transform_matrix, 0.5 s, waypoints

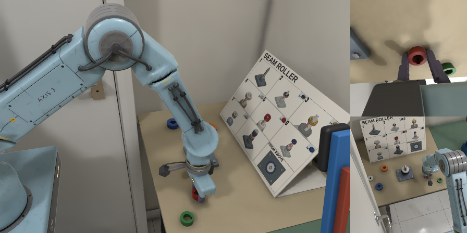R 572 -6 16, 0 0 -100, 9 -100 0, 34. Base. Camera 384 -504 668, 20 78 -60, 97 -24 0
matrix: 0.996 0.092 -0.001 0.572 0.092 -0.996 0.000 -0.006 -0.001 0.000 -1.000 0.016; gripper: 0.034
base: 0.000 0.000 0.000

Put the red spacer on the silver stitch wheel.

matrix: 0.998 0.060 0.002 0.579 0.060 -0.998 -0.001 0.018 0.002 0.002 -1.000 0.111; gripper: 0.000
